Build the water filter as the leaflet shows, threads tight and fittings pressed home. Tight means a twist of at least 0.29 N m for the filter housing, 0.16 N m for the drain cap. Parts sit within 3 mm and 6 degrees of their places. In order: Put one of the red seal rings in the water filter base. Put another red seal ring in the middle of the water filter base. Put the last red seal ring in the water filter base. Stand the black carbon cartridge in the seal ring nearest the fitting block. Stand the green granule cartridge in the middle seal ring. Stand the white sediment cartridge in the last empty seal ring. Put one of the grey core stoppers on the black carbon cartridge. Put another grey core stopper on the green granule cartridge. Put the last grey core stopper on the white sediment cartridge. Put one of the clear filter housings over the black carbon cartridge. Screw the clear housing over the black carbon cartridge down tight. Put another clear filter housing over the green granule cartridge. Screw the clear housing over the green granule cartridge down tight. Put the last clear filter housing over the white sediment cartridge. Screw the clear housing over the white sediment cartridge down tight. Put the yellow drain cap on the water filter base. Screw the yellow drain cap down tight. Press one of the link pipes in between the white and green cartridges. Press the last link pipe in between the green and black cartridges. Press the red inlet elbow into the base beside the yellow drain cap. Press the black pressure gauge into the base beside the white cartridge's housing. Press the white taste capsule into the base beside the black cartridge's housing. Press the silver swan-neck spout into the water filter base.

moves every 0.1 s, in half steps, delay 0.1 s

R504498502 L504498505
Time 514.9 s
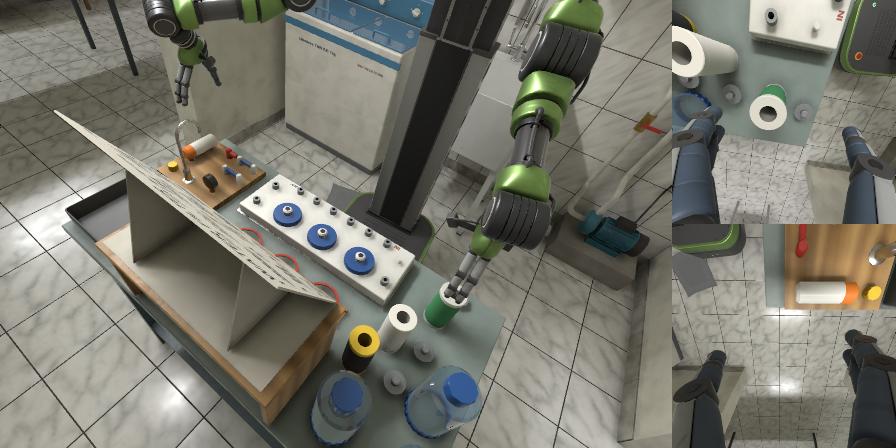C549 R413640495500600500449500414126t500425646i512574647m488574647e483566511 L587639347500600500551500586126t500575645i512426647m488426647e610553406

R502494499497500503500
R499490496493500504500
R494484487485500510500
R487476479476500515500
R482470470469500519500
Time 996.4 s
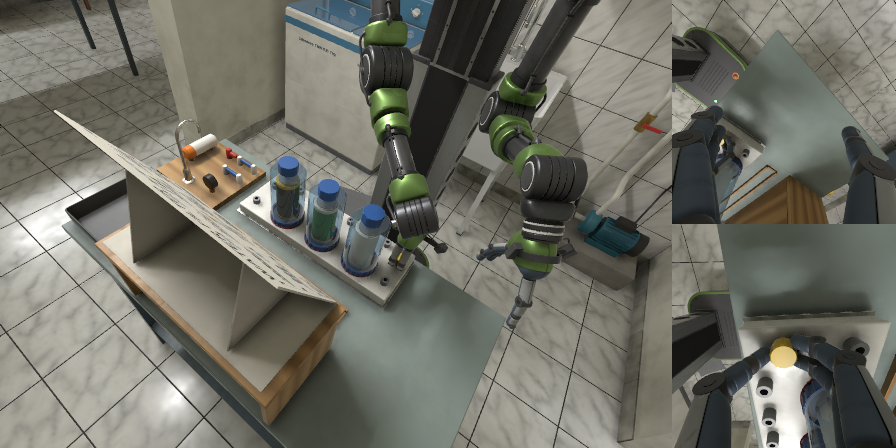C549 R564672373500600500446500416019t500479645i512516647m488515646e539582436 L599635335500600500504500400126t500575645i512427647m488427647e618598434

Rt500510497
Rt500508498i500494498m500493498
Rt500503499i500498499m500498499
Rt500499500i500501500m500501500
Rt500498500i500502500m500502500
Rt500497500i500503500m500503500
Rt500496500i500504500m500504500
R500498503t500494500i500509500m500509500
Rt500497500
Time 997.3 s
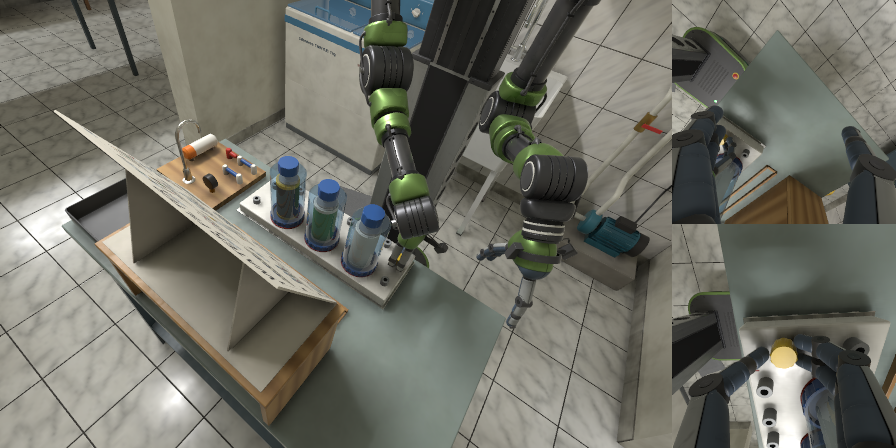C549 R564672373500600500446500416028t500474645i512520647m488520647e539582436 L599635335500600500504500400126t500575645i512427647m488427647e618598434

Rt500499500i500505500
hold
R500498503500498500500
R499498501500484500500
R499498501500466500500
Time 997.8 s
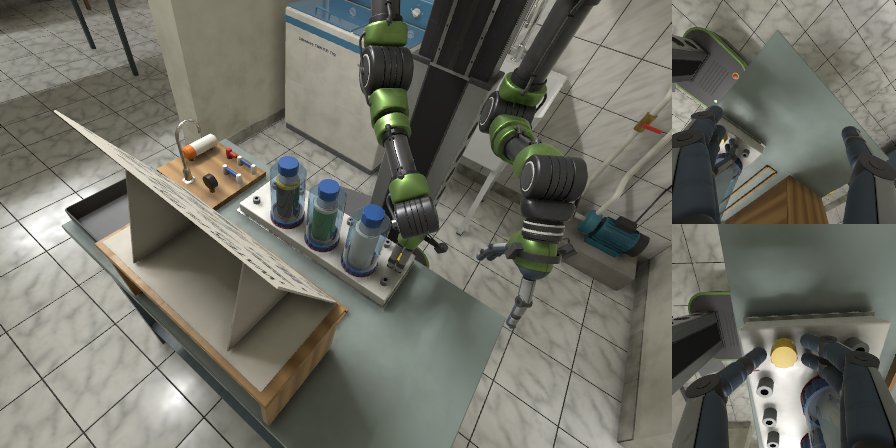C549 R564672373500600500446500416037t500472645i512526647m488526647e539582437 L599635335500600500504500400126t500575645i512427647m488427647e618598434

R499498501500440500500
R499500504500420500500
R500498503500404500500
R500498506500398500500
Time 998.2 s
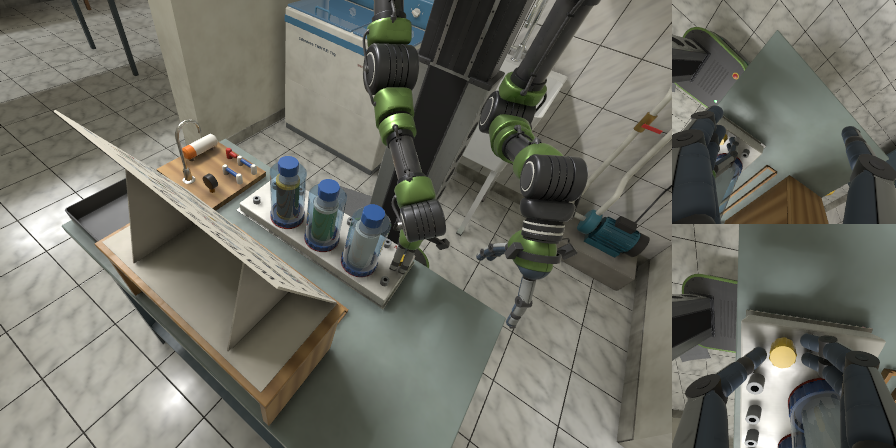C549 R564672373500600500469500405037t500472645i512526647m488526647e541579433 L599635335500600500504500400126t500575645i512427647m488427647e618598434

R500496503500396500500
R500498506500394500500
R499498504501394501500
R500498506501396501500
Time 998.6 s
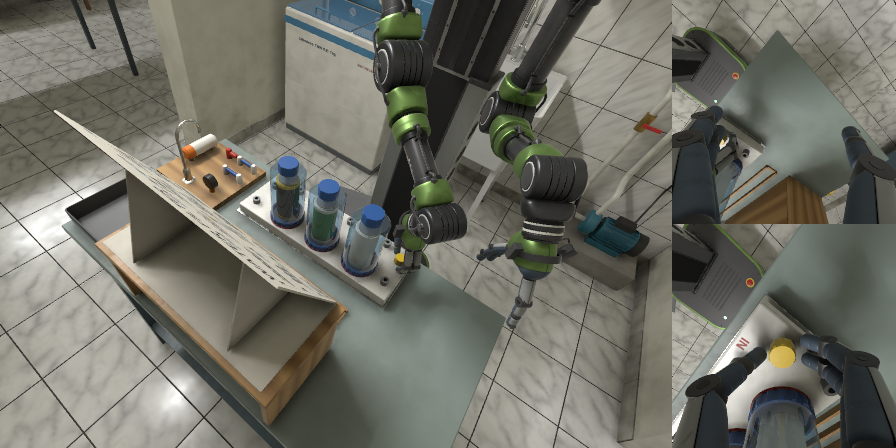C549 R564672373501600499524499403037t500472645i512526647m488527647e546575429 L599635335500600500504500400126t500575645i512427647m488427647e618598434

R499498504500410503500
R500498506499428501500
R499498504499448501500
R500496503500462500500
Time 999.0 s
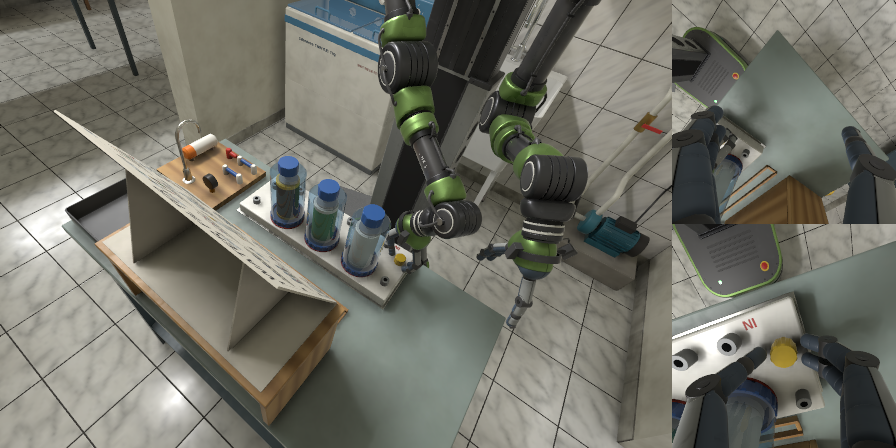C549 R564672373500600500569500427037t500472645i512526647m488527647e549577433 L599635335500600500504500400126t500575645i512427647m488427647e618598434

hold
R500498503500488500500
R500498503
Rt500503501i500495500m500496500
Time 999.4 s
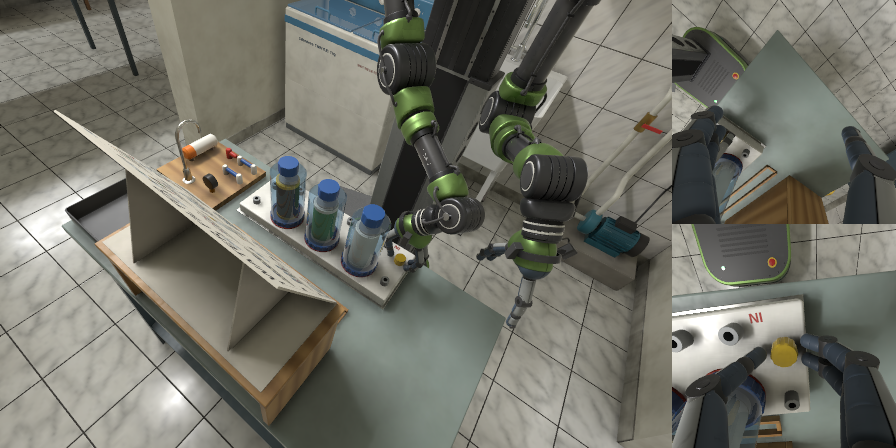C549 R564671373500600500580500439037t500472645i512526647m488527647e549579435 L599635335500600500504500400126t500575645i512427647m488427647e618598434

Rt500504501m500495500
Rt500504500i500495500m500495500
Rt500506500i500494500m500495500
Rt500506500i500495500m500495500
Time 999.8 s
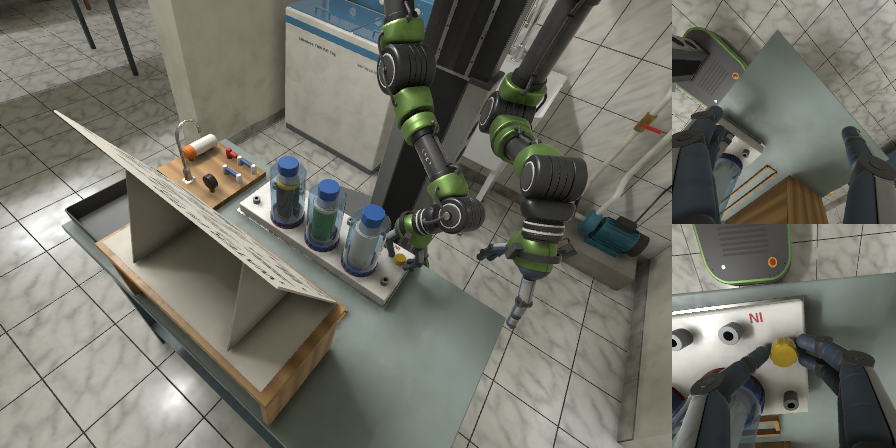C549 R564671373500600500580500440029t500475646i512522647m488522647e549579436 L599635335500600500504500400126t500575645i512427647m488427647e618598434

Rt500505500i500494500m500495500
Rt500500499i500494500m500495500
Ri500499500m500495500
Rt500507498i500496498m500496499
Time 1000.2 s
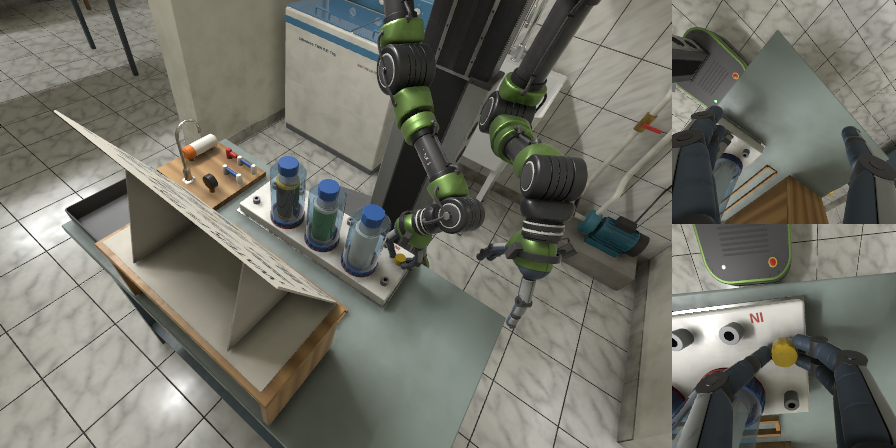C549 R564671373500600500580500440022t500479646i512517647m488518647e549579436 L599635335500600500504500400126t500575645i512427647m488427647e618598434

Rt500514496i500492497m500493497
Rt500519493i500488495m500490495
R500500503500508500500t500517494
R501500501500516500500m500489496
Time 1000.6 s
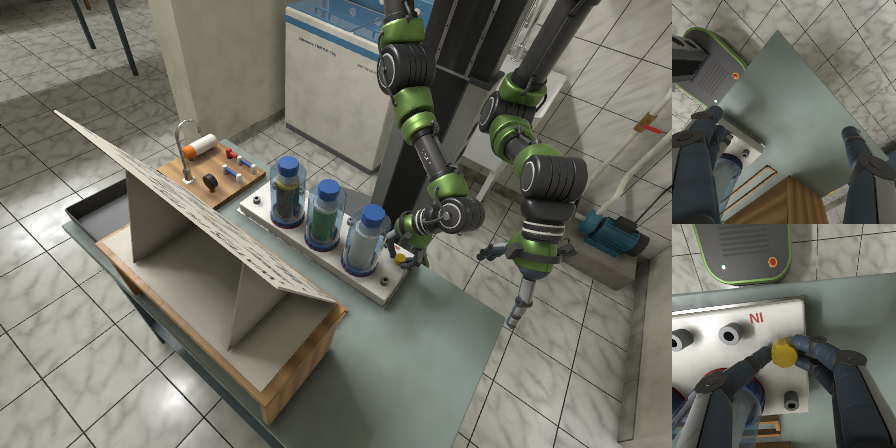C549 R564671373500600500580500440019t500480645i512516647m488517647e549579436 L599635335500600500504500400126t500575645i512427647m488427647e618598434

R501498501500528500500
R500498500500538500500
R500498500500554500500
R500498500499568501500
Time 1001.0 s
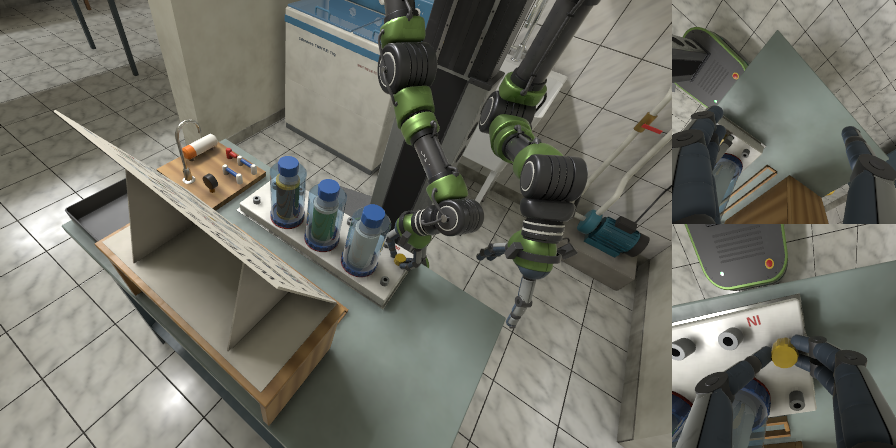C549 R564672373500600500572500431019t500480645i512516646m488517646e549577433 L599635335500600500504500400126t500575645i512427647m488427647e618598434

R500498500499580501500
R499498501500586500500
R499498501500588500500
R499498501500588500500
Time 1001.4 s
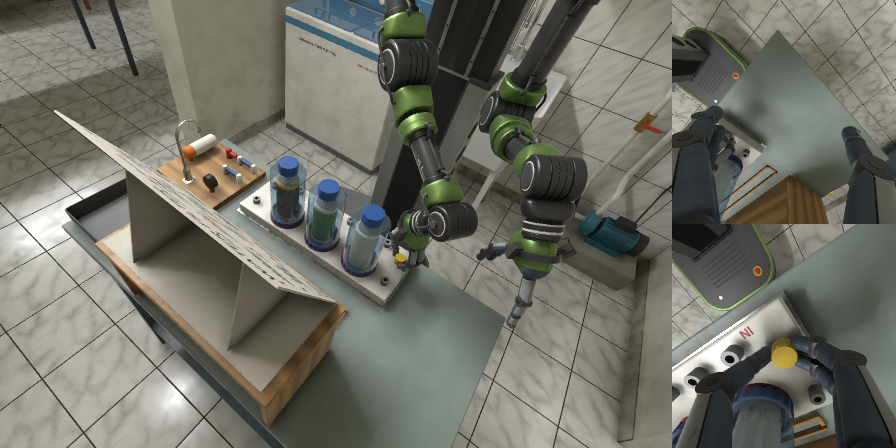C549 R564672373500600500541500409019t500480645i512516646m488517646e548574430 L599635335500600500504500400126t500575645i512427647m488427647e618598434

R499498501500588500500
R499498501499590499500
R499498501499590499500
R499498501499588499500
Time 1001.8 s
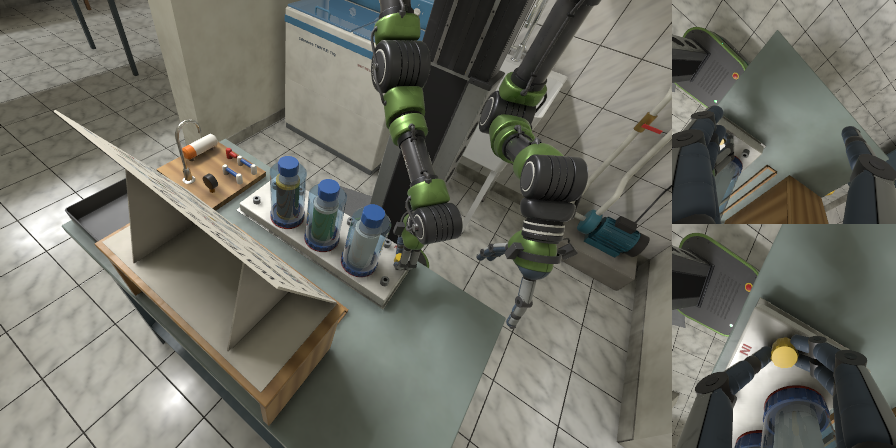C549 R564672373499600500495500400019t500480645i512516646m488517646e544576430 L599635335500600500504500400126t500575645i512427647m488427647e618598434

R499498501501576499500
R499498501501560499500
R499498501500540500500
hold
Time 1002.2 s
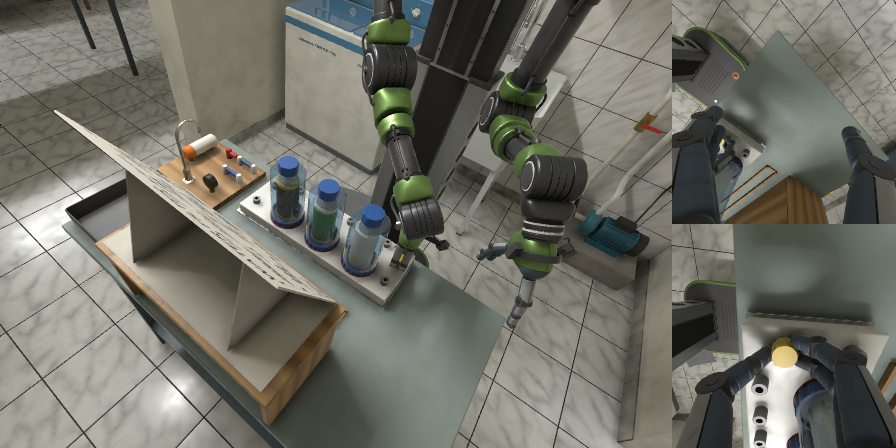C549 R564672373500600500454500411019t500481645i512516646m488517646e540580435 L599635335500600500504500400126t500575645i512427647m488427647e618598434

R499498501
hold
hold
R499498501499500499500
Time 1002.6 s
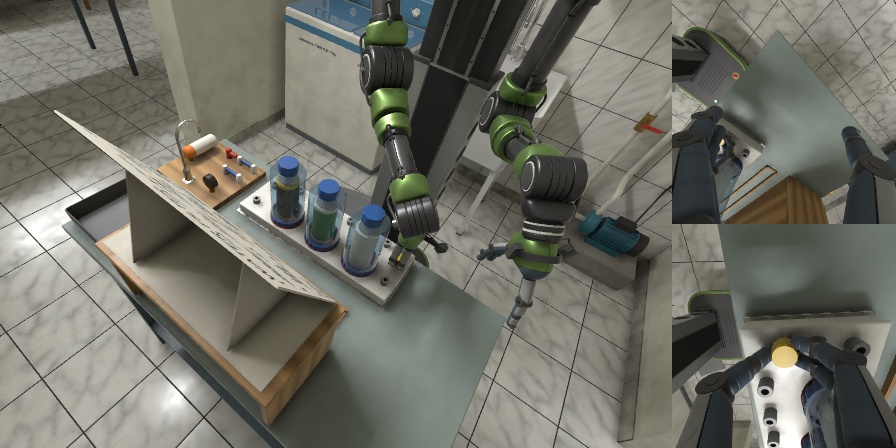C549 R564672373499600500446500416019t500481645i512516646m488517646e539582437 L599635335500600500504500400126t500575645i512427647m488427647e618598434

hold
hold
Rt500512496i500492497m500491497
Rt500504499i500497499m500497499
Rt500499500i500501500m500501500
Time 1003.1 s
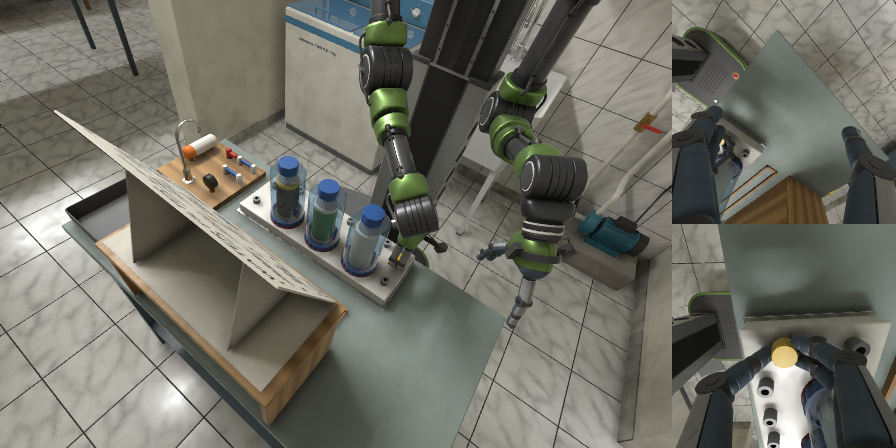C549 R564672373500600500446500416019t500480645i512516646m488517646e539582437 L599635335500600500504500400126t500575645i512427647m488427647e618598434

Rt500498500i500502500m500502500
Rt500497500i500503500m500503500
Rt500497500i500504500m500504500
Rt500493500i500508500m500507500
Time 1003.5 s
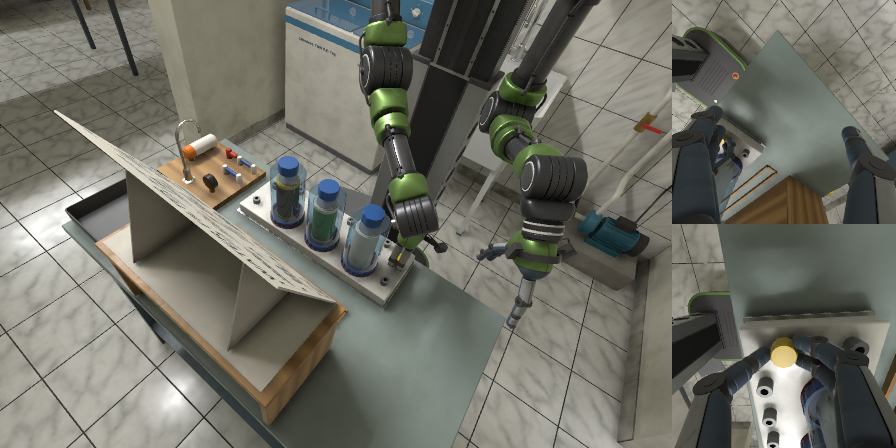C549 R564672373500600500446500416024t500477645i512518646m488519646e539582437 L599635335500600500504500400126t500575645i512427647m488427647e618598434

R500498503t500495500m500506500
Rt500498500i500505500
Ri500503500
R500498503500498500500m500501500
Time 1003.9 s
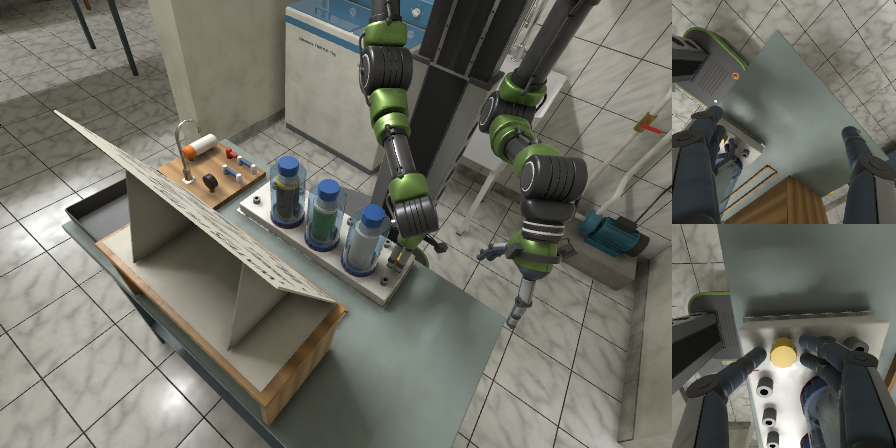C549 R564671373500600500446500416036t500472646i512525646m488526647e539582437 L599635335500600500504500400126t500575645i512427647m488427647e618598434

R500500503500484500500
R500500503500466500500
R500498503500440500500
R499498501500418500500
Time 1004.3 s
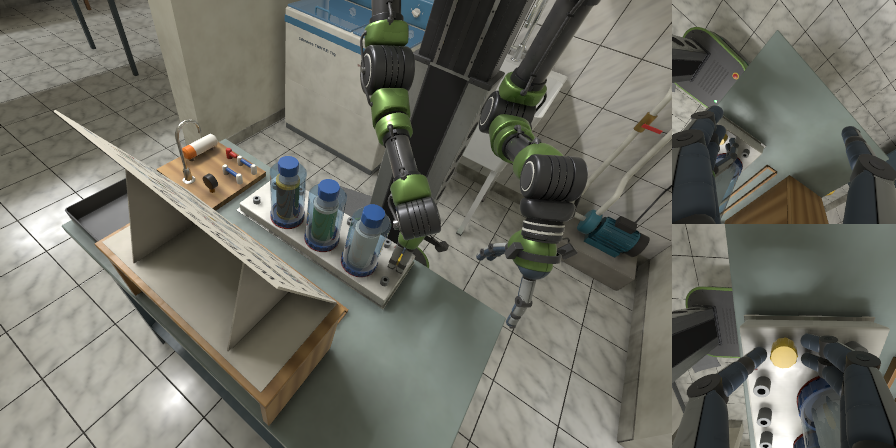C549 R564672373500600500455500411037t500472646i512527647m488526647e539581436 L599635335500600500504500400126t500575645i512427647m488427647e618598434

R500498503500404500500
R500498503500398500500
R499496504501396501500
R499496504501396501500
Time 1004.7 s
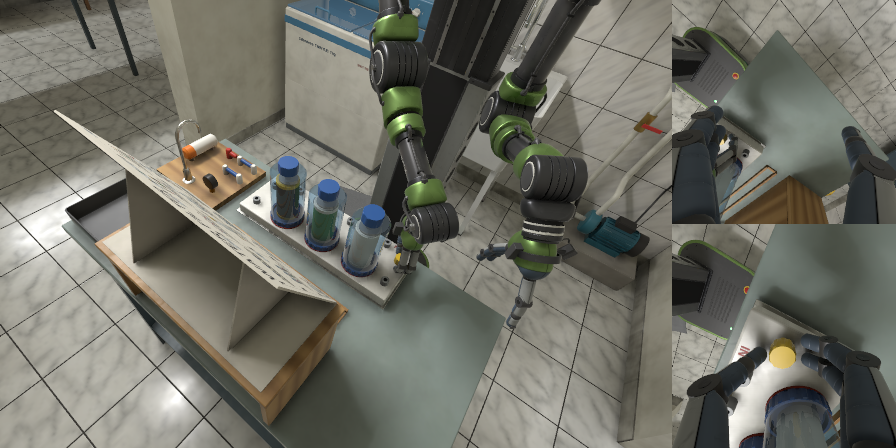C549 R564672373501600499503499400037t500472646i512527647m488526647e543576430 L599635334500600500504500400126t500575645i512427647m488427647e618598434

R499496504501394501500
R500498506500398500500
R502498504500410500500
R500498506499428501500
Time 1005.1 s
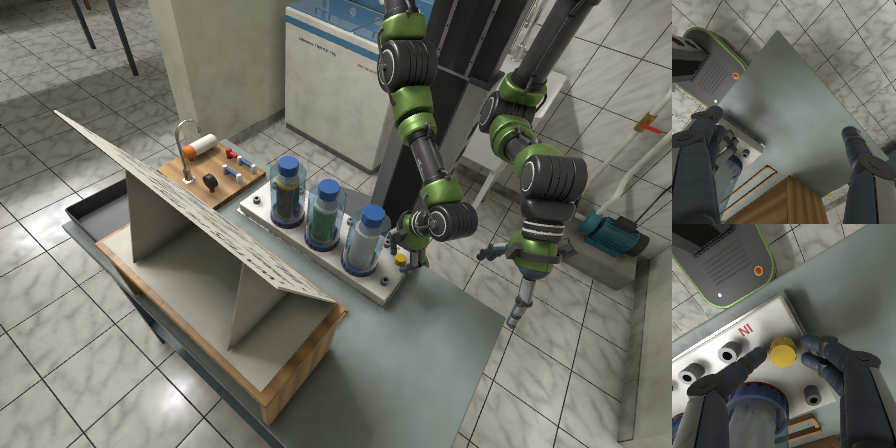C549 R564672373501600500556499417037t500472646i512527647m488526647e548575430 L599635335500600500504500400126t500575645i512427647m488427647e618598434

R500498503500446503500
R500498503499462501500
R500498503499476501500
hold
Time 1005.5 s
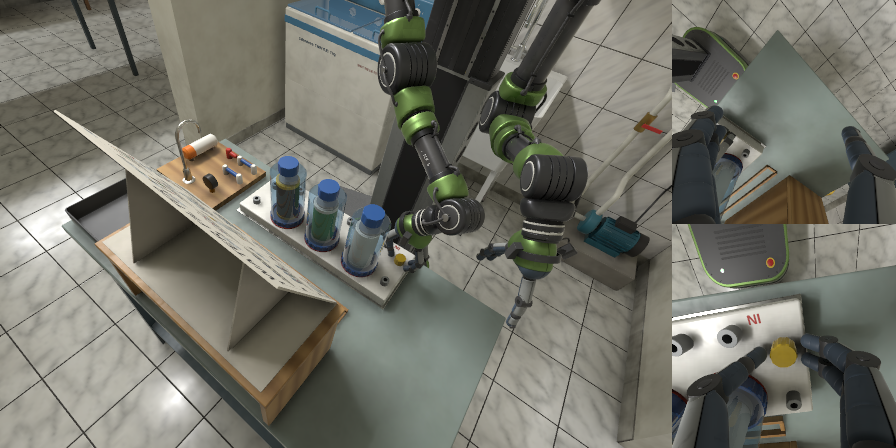C549 R564672373500600500578500437037t500472646i512527647m488526647e549578434 L599635335500600500504500400126t500575645i512427647m488427647e618598434

hold
Rt500504500i500496500m500496500
R500498503500500500500t500505500i500495500m500495500
Rt500505500i500495500m500495500
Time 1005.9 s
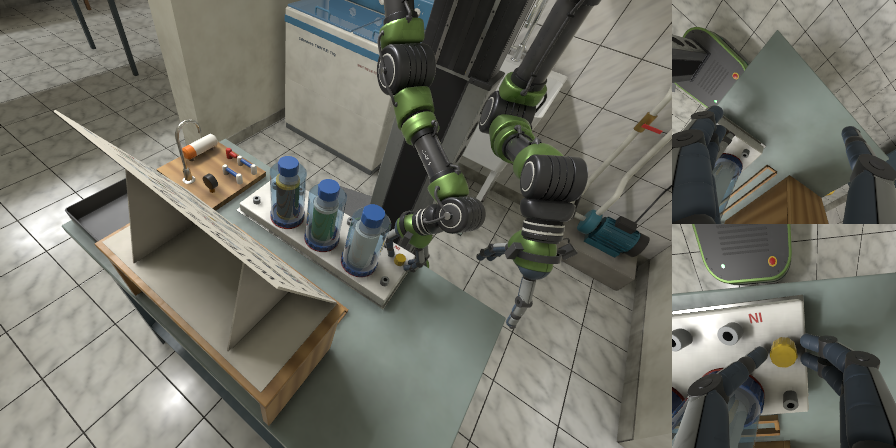C549 R564671373500600500580500440033t500474646i512525647m488525647e549579436 L599635335500600500504500400126t500575645i512427647m488427647e618598434

R499498501t500505500i500495500m500495500
Rt500505500i500495500m500495500
Rt500500499i500495500m500495500
Rt500499500i500495500m500495500
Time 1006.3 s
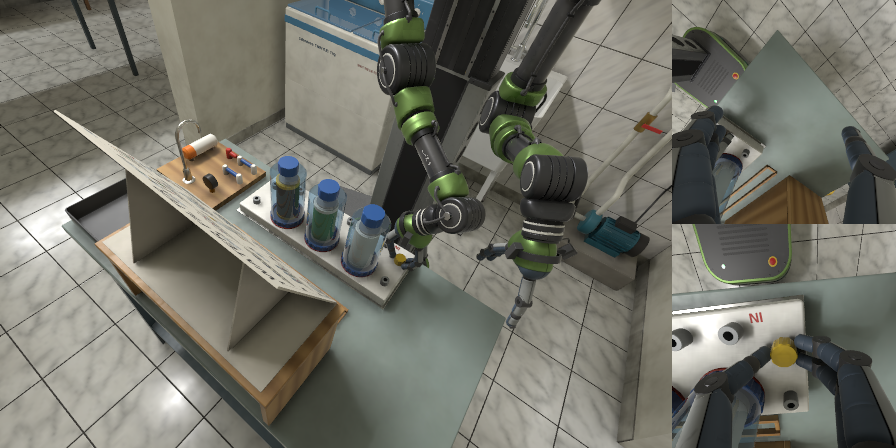C549 R564671373500600500580500440023t500479646i512519647m488519647e549579436 L599635335500600500504500400126t500575645i512427647m488427647e618598434

Ri500495500m500499500
R500498503500502500500i500498500
R499500504500508500500t500506498i500497498m500496498
R499500504500516500500t500512496i500493497m500491497
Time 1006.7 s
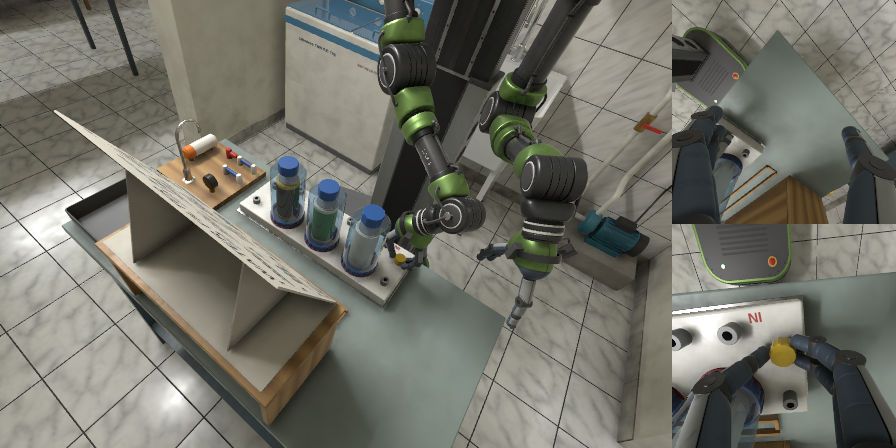C549 R564671373500600500580500440022t500477646i512516647m488517647e549579435 L599635335500600500504500400126t500575645i512427647m488427647e618598434

R499500504500526500500t500509497i500495498m500493498
R499498501500538500500t500509497i500494498m500492498
R499498501500554500500t500509497i500493498
R500498503500570500500t500510497m500491497
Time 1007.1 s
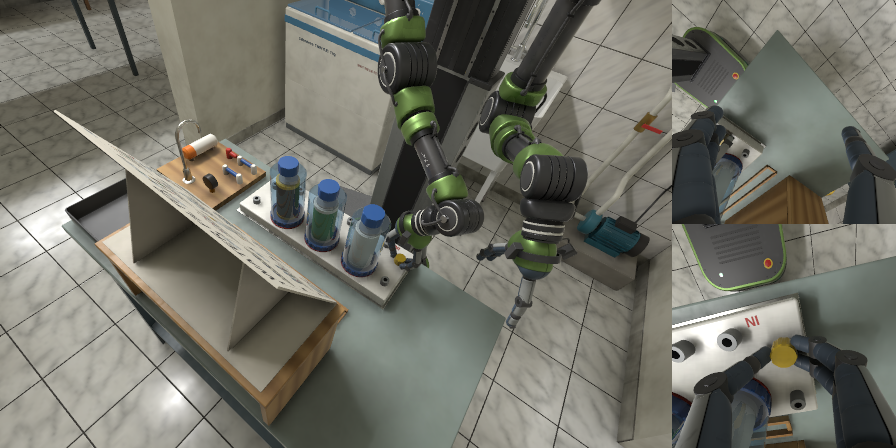C549 R564672373500600500570500429019t500480645i512516646m488516646e549577434 L599635335500600500504500400126t500575645i512427647m488427647e618598434

R500498503500580500500i500492498
R500498503500584500500t500512496i500491497m500490497
R499498501500586500500
R500498503500588500500
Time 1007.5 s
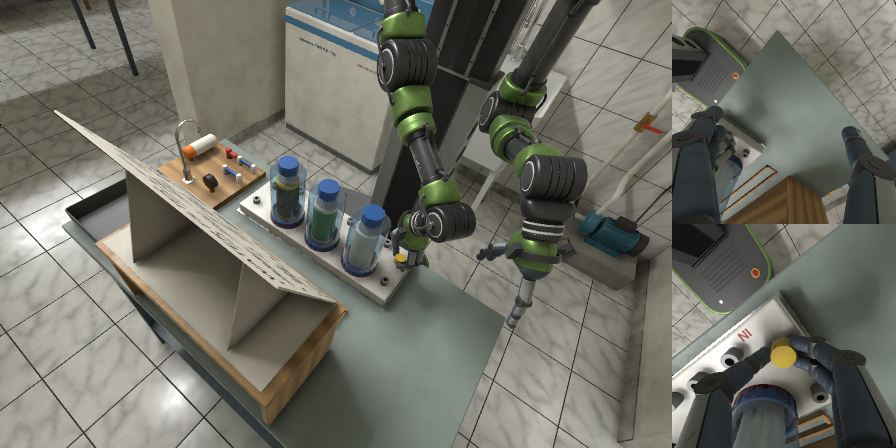C549 R564672373500600500535500406018t500480645i512515646m488515646e548575430 L599635335500600500504500400126t500575645i512427647m488427647e618598434

R500498503501588499500t500513495m500490496
R500498503501588499500t500514495i500490497
R500498503500588497500
R500498503500586500500m500490496
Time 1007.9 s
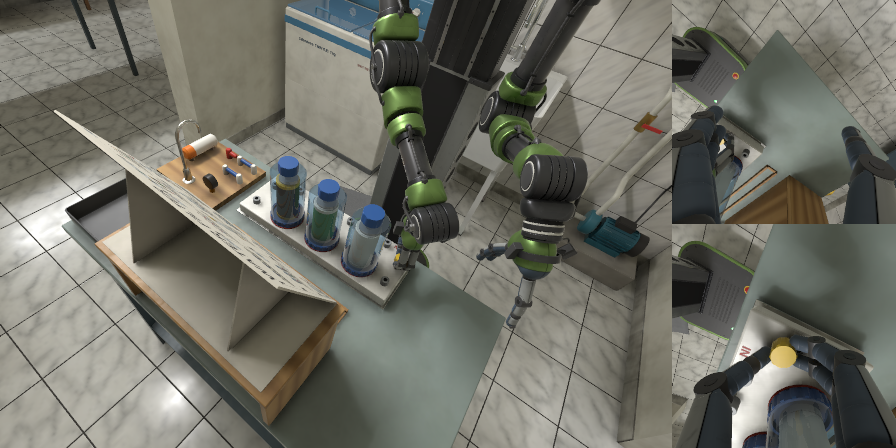C549 R564672373500600500488500401018t500480645i512515646m488515646e544576430 L599635335500600500504500400126t500575645i512427647m488427647e618598434

R500498503500574500500
R500498503500560500500
R500498503499538499500
hold
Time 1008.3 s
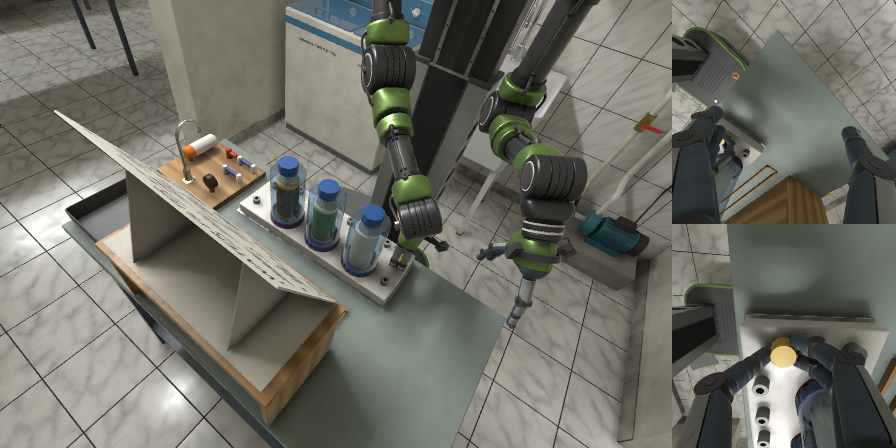C549 R564672373499600500451500413018t500480645i512515646m488515646e540580435 L599635335500600500504500400126t500575645i512427647m488427647e618598434

hold
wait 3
Rt500507498i500495498m500495498
Rt500501500i500499500m500499500
Rt500498500i500501500m500501500
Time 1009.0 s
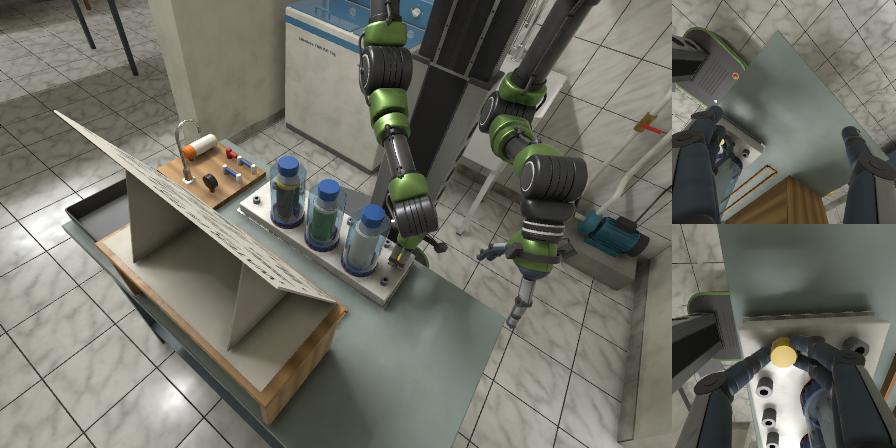C549 R564672373500600499446500416020t500479645i512515647m488516647e539582437 L599635335500600500504500400126t500575645i512427647m488427647e618598434

Rt500497500i500503500m500503500
Rt500497500i500504500m500504500
Rt500493500i500511500m500509500
Rt500495500i500509500m500509500
Rt500498500m500506500
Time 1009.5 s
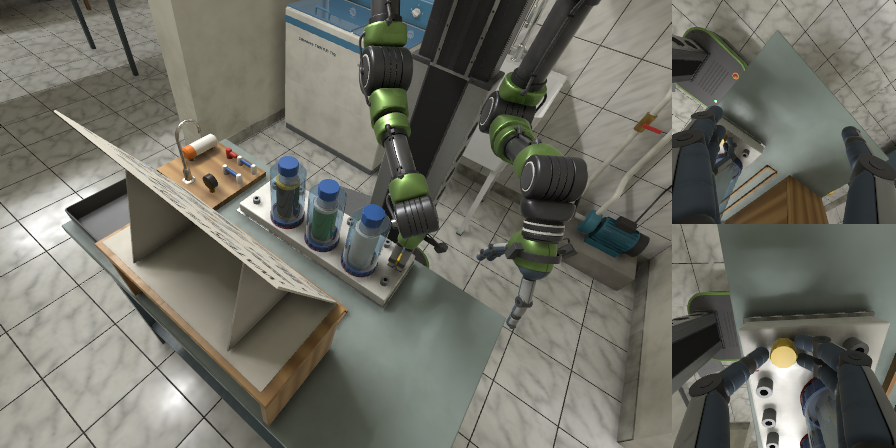C549 R564672373500600499446500416032t500473645i512522647m488522647e539582437 L599635335500600500504500400126t500575645i512427647m488427647e618598434

hold
hold
R500498503500492500500
R500498503500476500500
R500498503500454500500
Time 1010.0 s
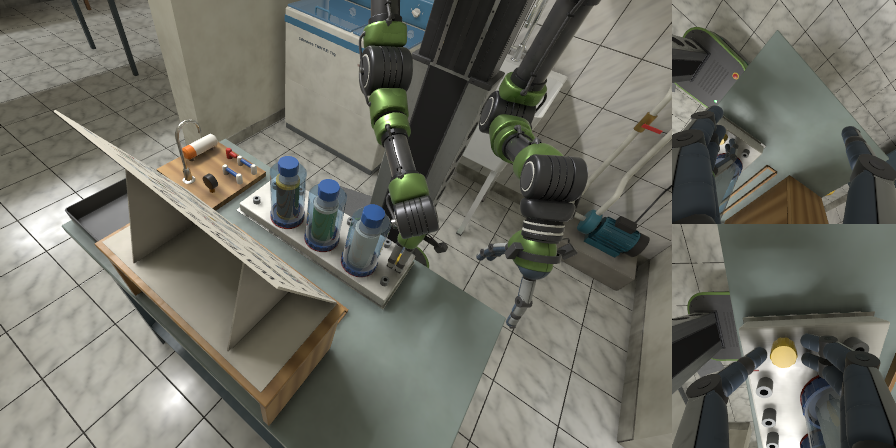C549 R564672373500600500447500415036t500473645i512526647m488526647e539582437 L599635335500600500504500400126t500575645i512427647m488427647e618598434

R499498501500430500500
R500498503500412500500
R500498503500400500500
R500498503501396501500
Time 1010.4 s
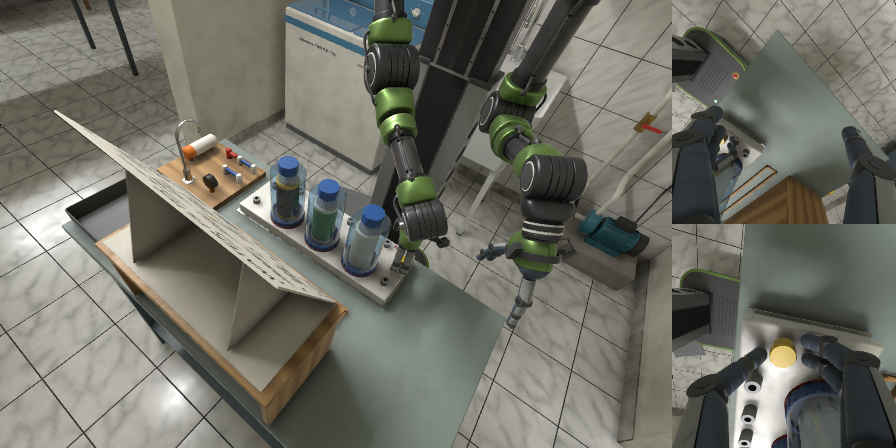C549 R564672373500600499475499403036t500473645i512526647m488526647e541578432 L599635335500600500504500400126t500575645i512427647m488427647e618598434

R500498503501394501500
R500496503501394501500
R500498506501394501500
R499496504499404501500
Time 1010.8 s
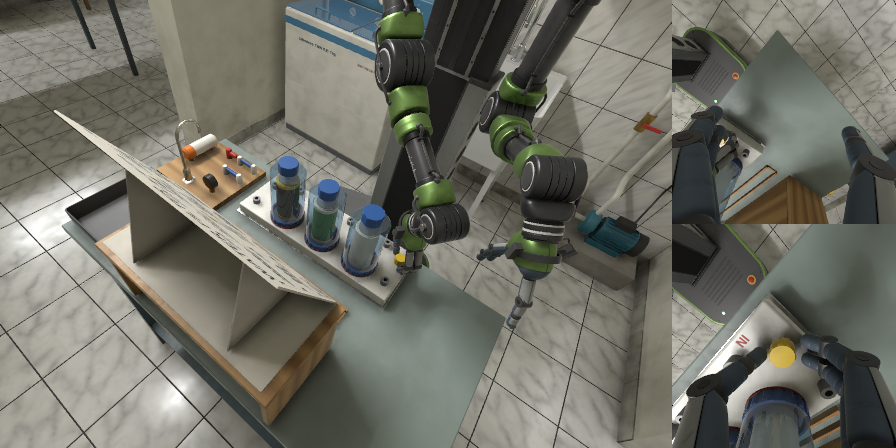C549 R564672373501600500531500405036t500473645i512526647m488526647e547574429 L599635335500600500504500400126t500575645i512427647m488427647e618598434

R500498506499418501500
R499498504499438501500
R500496503501454501500
R500498503501470501500
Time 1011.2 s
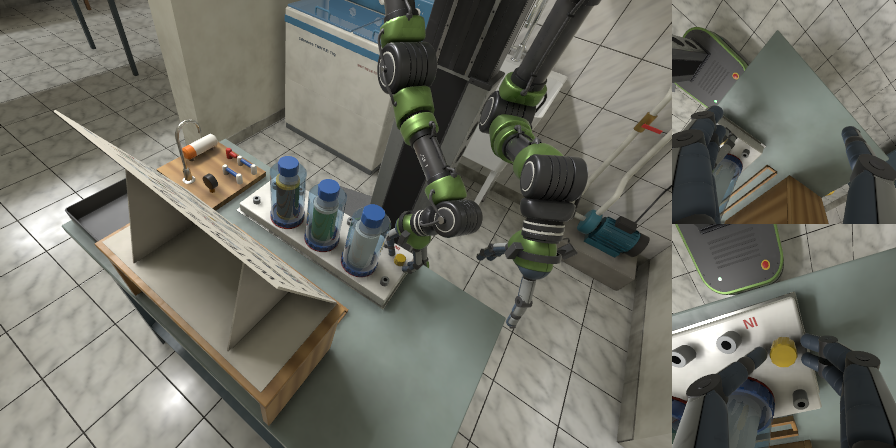C549 R564672373501600500571499430036t500473645i512526647m488526647e549577434 L599635335500600500504500400126t500575645i512427647m488427647e618598434

R500498503
hold
hold
Rt500504500i500495500m500495500
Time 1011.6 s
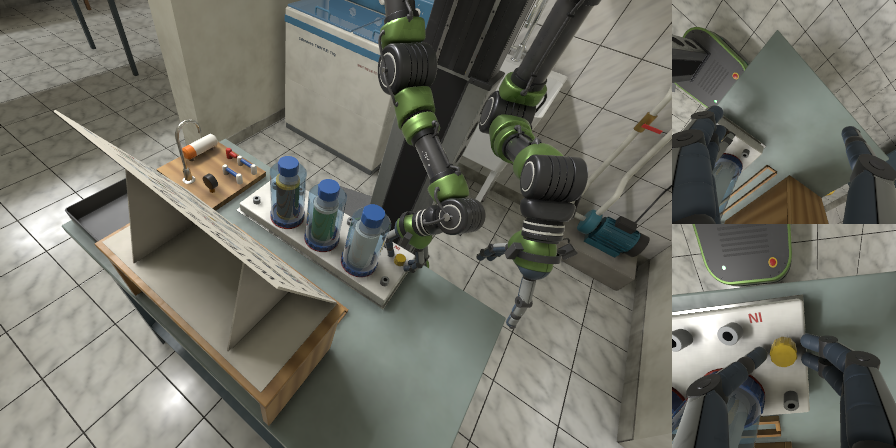C549 R564672373500600501580500440036t500473645i512526647m488526647e549578435 L599635335500600500504500400126t500575645i512427647m488427647e618598434

hold
Rt500504500i500495500m500495500
Rt500504500i500495500m500495500
Rt500504500i500495500m500495500
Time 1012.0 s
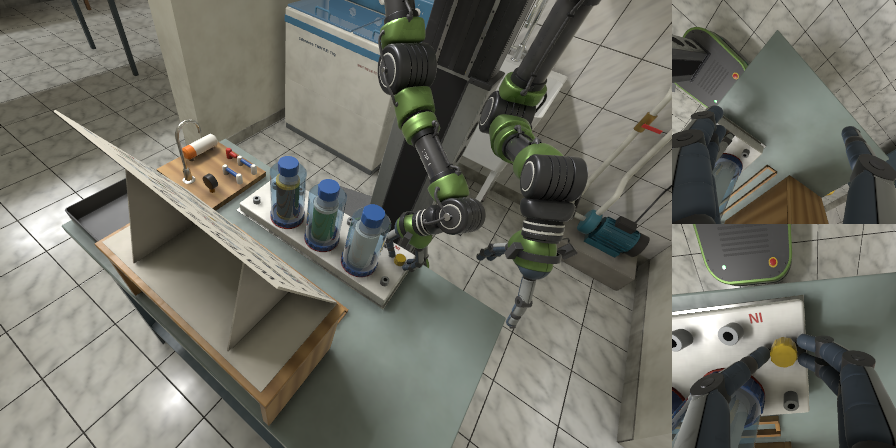C549 R564672373500600501580500440028t500476645i512522647m488522647e549578435 L599635335500600500504500400126t500575645i512427647m488427647e618598434

Rt500504500i500495500m500495500
Rt500499500i500495500m500495500
Ri500495500m500495500
R500498503499504499500t500504499i500497499m500497499
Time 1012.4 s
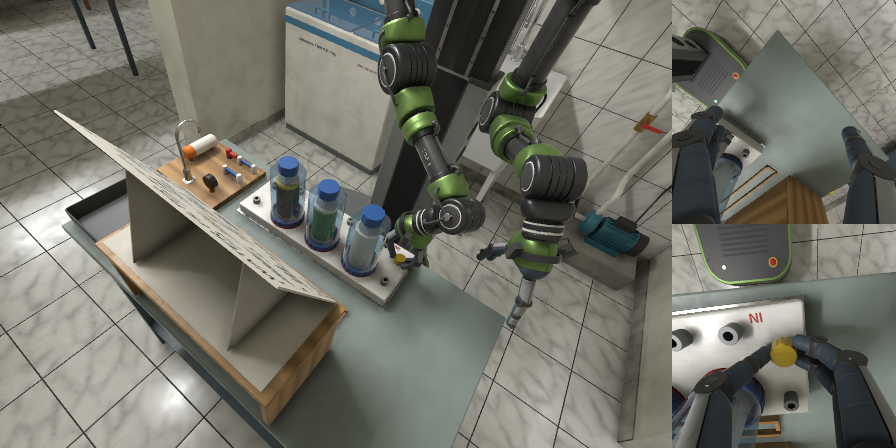C549 R564671373500600501580500440021t500478645i512517647m488517647e549578435 L599635335500600500504500400126t500575645i512427647m488427647e618598434

R497500503500510500500t500512496i500494497m500494497
R497500503500520500500t500518493i500490495m500490495
R499498501500528500500t500517493i500488495m500488495
R500498503499540501500t500516494
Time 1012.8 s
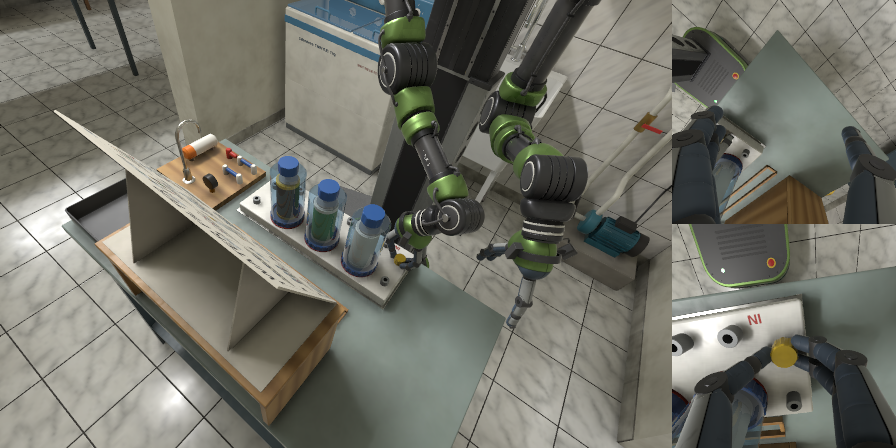C549 R564672373500600501576500435017t500481644i512516646m488516646e549578434 L599635335500600500504500400126t500575645i512427647m488427647e618598434

R500498503500554500500
R500498503500560500500
R501496501500556500500
R500496503500542500500
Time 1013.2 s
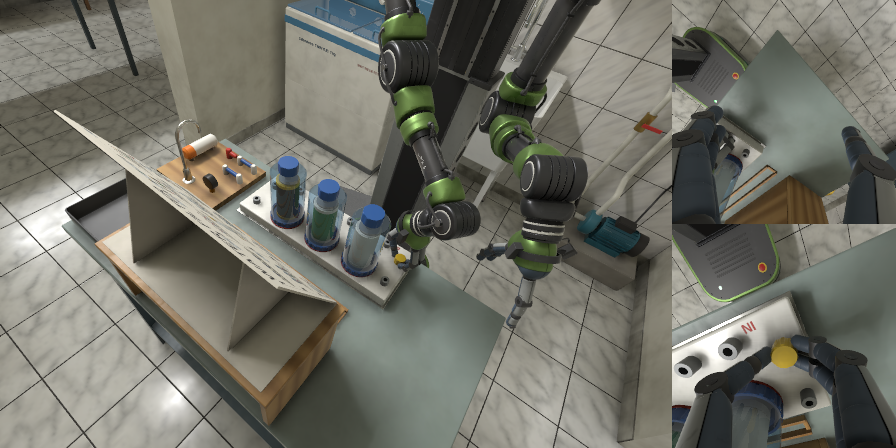C549 R564672373500600500556500417017t500481644i512516646m488516646e549575431 L599635335500600500504500400126t500575645i512427647m488427647e618598434

R500496503500526500500
hold
hold
hold
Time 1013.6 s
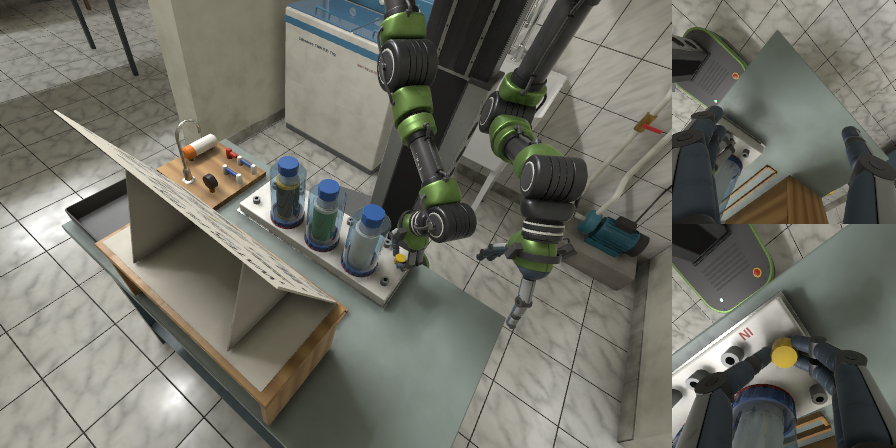C549 R564672373500600500543500410017t500481644i512516646m488516646e548575430 L599635335500600500504500400126t500575645i512427647m488427647e618598434

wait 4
R501496501
hold
hold
hold
R501496501499510499500
R501496501499520499500
R500496503500536500500
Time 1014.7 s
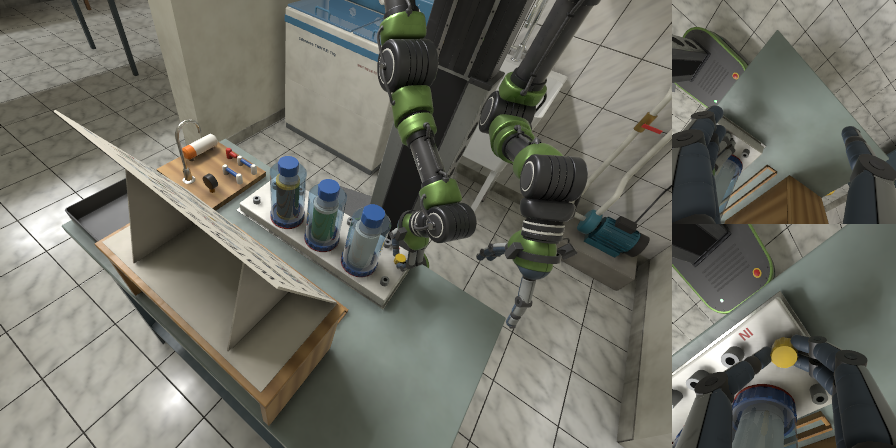C549 R564672373500600500542500409017t500481644i512515646m488516646e548574429 L599635335500600500504500400126t500575645i512427647m488427647e618598434

R500496503500548500500
R500494500500556500500
R500494500500560500500
R499494501500552500500
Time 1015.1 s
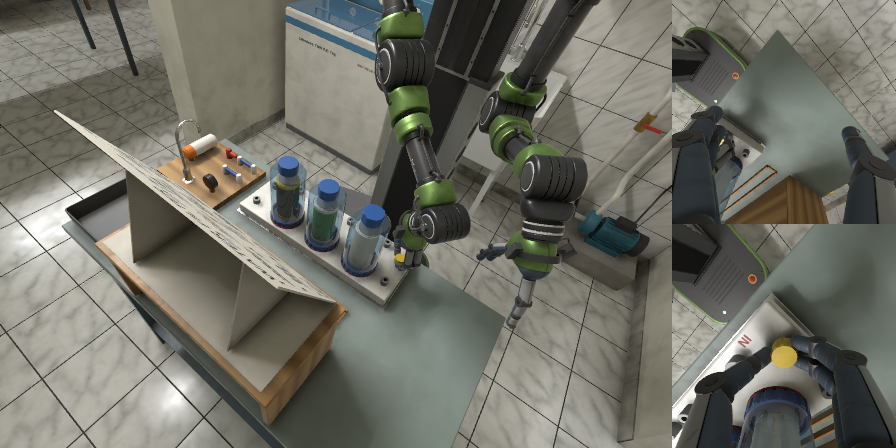C549 R564672373500600500521500402017t500481644i512515646m488515646e546575429 L599635335500600500504500400126t500575645i512427647m488427647e618598434

R500496503500542500500
R500496503500528500500
hold
hold
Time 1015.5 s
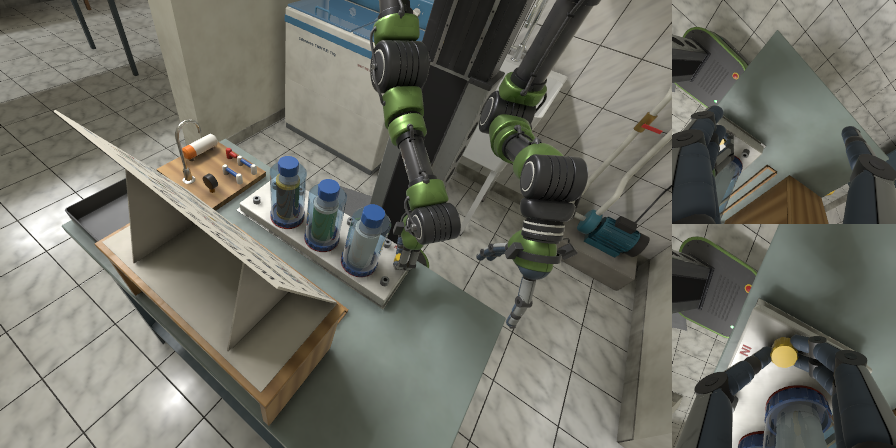C549 R564672373500600500496500400017t500481644i512515646m488515646e544576430 L599635335500600500504500400126t500575645i512427647m488427647e618598434

hold
hold
R500496503499510499500
R499496501499520499500
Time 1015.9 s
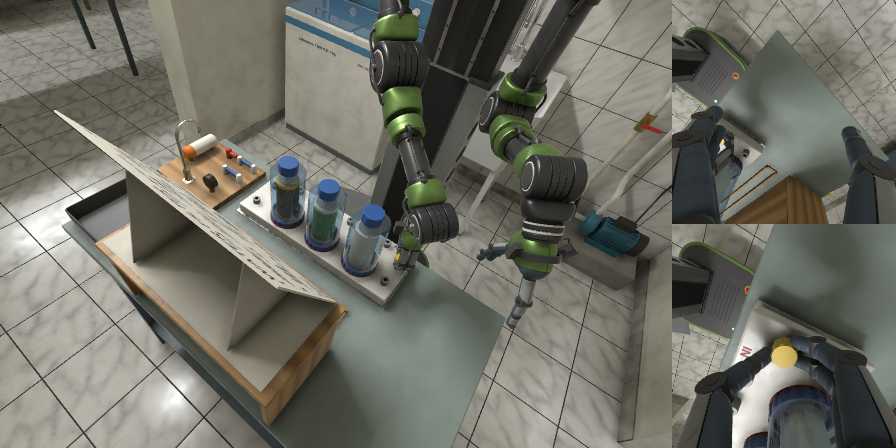C549 R564672373500600500493500400017t500481644i512515646m488515646e543576430 L599635335500600500504500400126t500575645i512427647m488427647e618598434

R499496501500536500500
R500496503500548500500
R500496503500556500500
R500494503500558500500
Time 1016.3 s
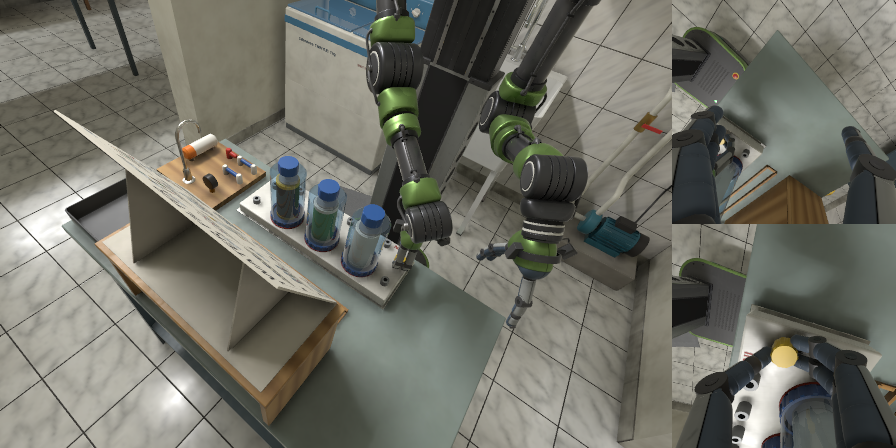C549 R564672373500600500474500403017t500481644i512515646m488515646e542578432 L599635335500600500504500400126t500575645i512427647m488427647e618598434

R500494503500552500500
R500496503500542500500
R499496501499528499500
hold
